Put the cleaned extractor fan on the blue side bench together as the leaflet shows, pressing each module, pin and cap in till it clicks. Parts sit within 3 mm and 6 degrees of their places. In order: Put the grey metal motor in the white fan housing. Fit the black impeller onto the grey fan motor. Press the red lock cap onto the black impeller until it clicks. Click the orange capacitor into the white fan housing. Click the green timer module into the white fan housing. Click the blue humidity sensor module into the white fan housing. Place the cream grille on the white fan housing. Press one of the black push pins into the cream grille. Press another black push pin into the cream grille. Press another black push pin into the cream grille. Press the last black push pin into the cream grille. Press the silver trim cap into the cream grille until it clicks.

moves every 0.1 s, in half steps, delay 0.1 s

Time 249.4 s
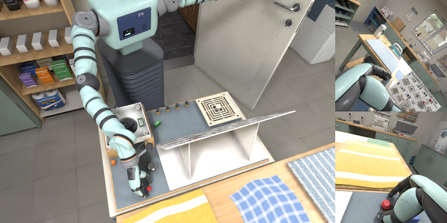C554 R482689299549587491482500402020t513516604i513562605m506536562e420643386 L594590473441510420424460551081t513510603i518411604m503411605e567629562

Rt500504500i500494500
Rt500504500i500494500
Rt500504500i500494500
Rt499504500i500494500
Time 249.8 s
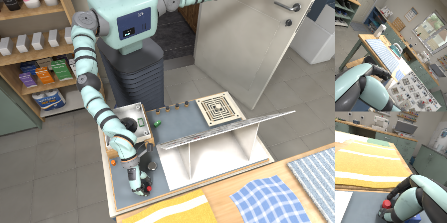C554 R482689299549587491482500402012t513521604i513555606m506536562e421643386 L593590473441510420424460551081t513510603i518411604m503411605e567629562

Rt500504500i501494500
Rt500504500i501494500
Rt500503499i501495498
Rt501507498i501492497m500500498
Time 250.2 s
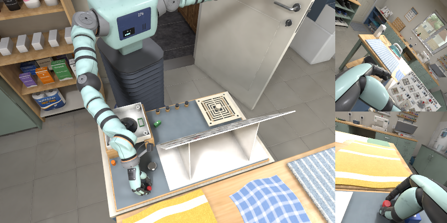C554 R482689299549587491482500402007t513524605i513550606m506536562e421643386 L593590473441510420424460551081t513510603i518411604m503411605e567629562

Rt501510497i501491496m500500497
hold
Rt501511497i502490497m500500497
Rt501511497m500500497
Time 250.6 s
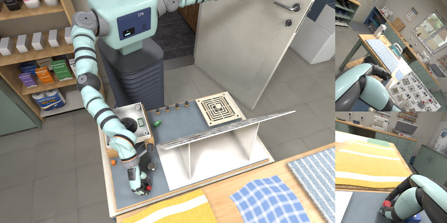C554 R482689299549587491482500402005t513525604i513548605m506537559e421643386 L593590473441510420424460551081t513510603i518411604m503411605e567629562

R495496505
Ri501489496m500500497
hold
Rm500500498
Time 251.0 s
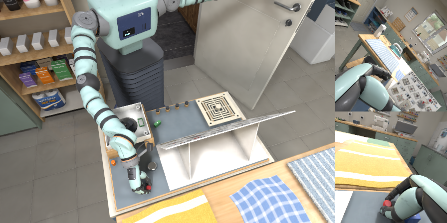C554 R482689299549587491482500402005t513525604i514548606m506537556e420643386 L593590473441510420424460551081t513510603i518411604m503411605e567629562

hold
R495490505m500501498
R495472509
R489452519500496500500
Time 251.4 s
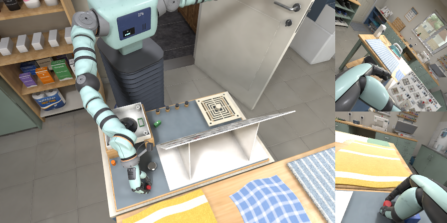C554 R482687300549587491482500402005t513525604i513548605m506537554e417642386 L593590473441510420424460551081t513510603i518411604m503411605e567629562

R481436538500490500500e425480486
R470426559500484500500
R464428576500480498500
R461434586502476498500
